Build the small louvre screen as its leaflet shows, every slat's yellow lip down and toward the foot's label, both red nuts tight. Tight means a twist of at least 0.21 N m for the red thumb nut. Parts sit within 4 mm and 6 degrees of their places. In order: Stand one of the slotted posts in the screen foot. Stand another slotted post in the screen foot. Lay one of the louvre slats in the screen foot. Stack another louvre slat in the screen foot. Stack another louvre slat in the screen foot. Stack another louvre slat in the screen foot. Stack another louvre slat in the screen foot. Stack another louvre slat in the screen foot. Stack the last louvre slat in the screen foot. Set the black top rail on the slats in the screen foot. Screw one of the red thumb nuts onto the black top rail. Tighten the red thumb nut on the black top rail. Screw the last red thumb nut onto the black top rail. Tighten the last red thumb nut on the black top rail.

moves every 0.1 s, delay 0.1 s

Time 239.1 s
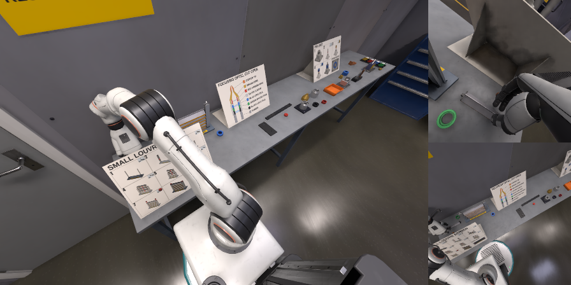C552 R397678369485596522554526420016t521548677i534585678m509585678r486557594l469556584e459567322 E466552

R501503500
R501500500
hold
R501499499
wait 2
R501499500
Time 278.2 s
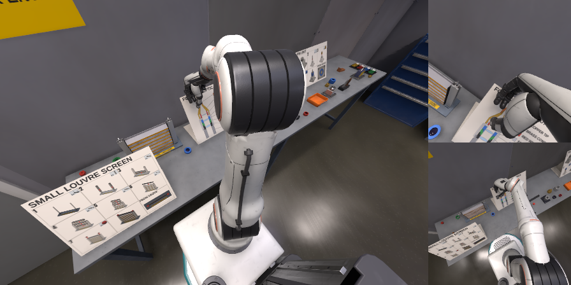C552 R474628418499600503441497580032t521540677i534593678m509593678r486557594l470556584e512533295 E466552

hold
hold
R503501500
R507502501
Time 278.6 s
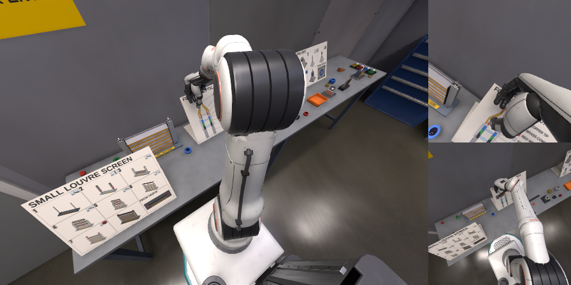C552 R475628419499600503441497580032t521540677i534593678m509593678r486557594l470556584e512533295 E466552

R513506502
R518509503
R526512505
R532514508
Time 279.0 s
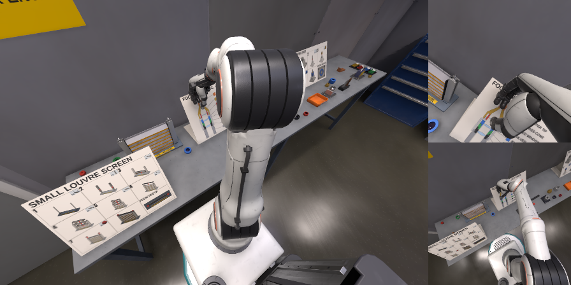C552 R483632420499600503441497580032t521540677i534593678m509593678r486557594l470556584e513534298 E466552

R538518510
R542520511
R544520509
R545518506
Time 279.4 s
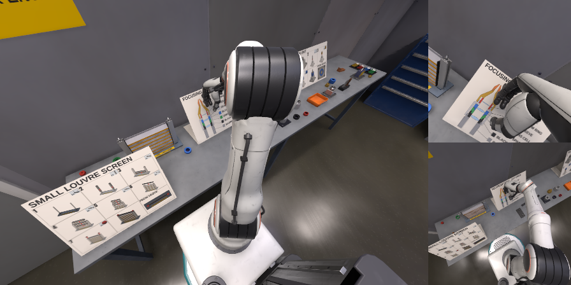C552 R498640425498600503441497580032t521540677i534593678m509593678r486557594l470556584e516535303 E466552

R544519506
R542521507
R540523509
R540523510
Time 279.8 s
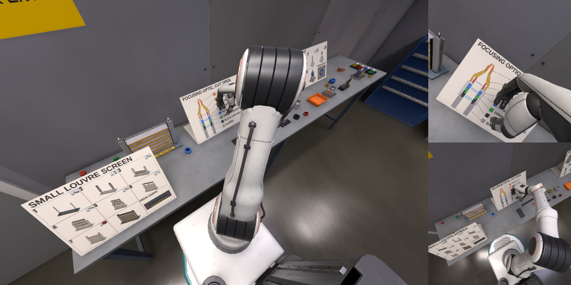C552 R517649428498600503441497580032t521540677i534593678m509593678r486557594l470556584e521538312 E466552

R541523510
R541521509
R542521509
R543520510
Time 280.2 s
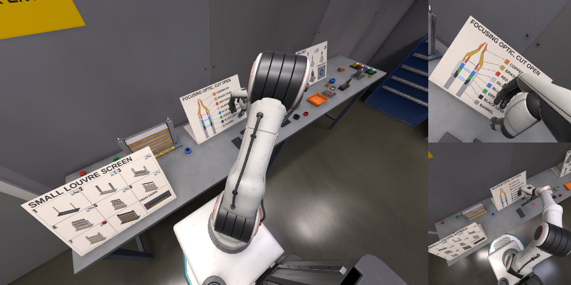C552 R535659433498600503441497580032t521540677i534593678m509593678r486557594l470556584e529544322 E466552

R544520509501501499500
R544520508
R542520508
R538521508501500500500
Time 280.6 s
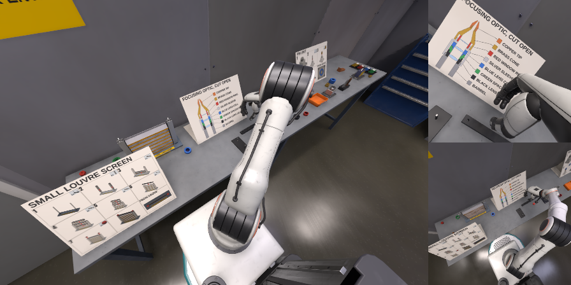C552 R557670438498600503441497581032t521540677i534593678m509593678r486557594l470556584e542555332 E466552

R532523509
R525525509
R517522507
R512519504
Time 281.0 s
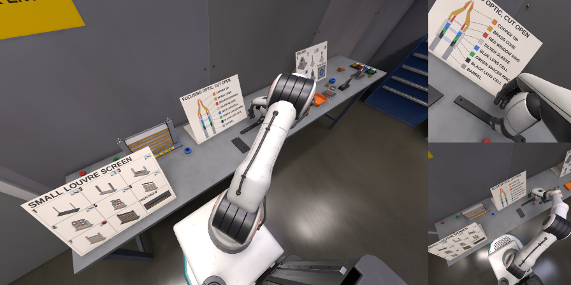C552 R569681442498600503441496580032t521540677i534593678m509593678r486557594l470556584e550566339 E466552

R508513502
R504507501
R502503500
hold
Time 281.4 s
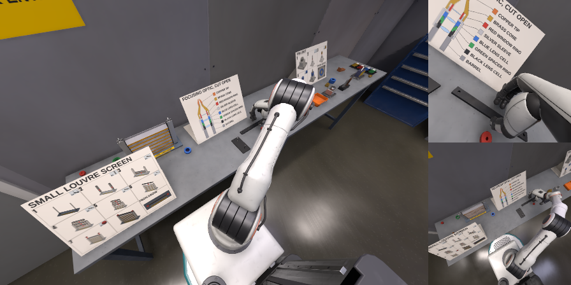C552 R571685443498600503441496581032t521540677i534593678m509593678r486557594l470556584e551569340 E466552

hold
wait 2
R499498500
R498498500
hold
